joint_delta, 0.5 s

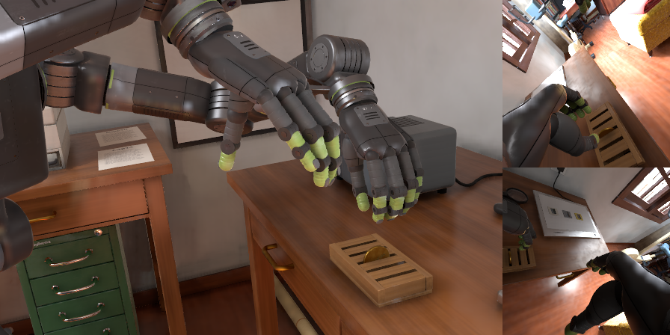R joints 109 12 -79 82 -118 90 -112, 595 20 221, 0 0 -100, 100 0 0, 96, tips 15 -12 123, 21 106 124, 4 106 125, -13 107 122, -28 104 102. L joints 75 38 -47 78 78 -70 -19, 645 198 105, 7 -8 -99, -69 72 -10, 37, tips 15 -21 125, 21 -72 125, 4 -73 125, -13 -73 122, -28 -75 109. Torso joints 180. Camera 812 -413 378, -47 83 -31, 88 47 -10

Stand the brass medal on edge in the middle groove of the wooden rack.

L517534518567515456546499t500500500i500500500m500500500r500500500l500500500
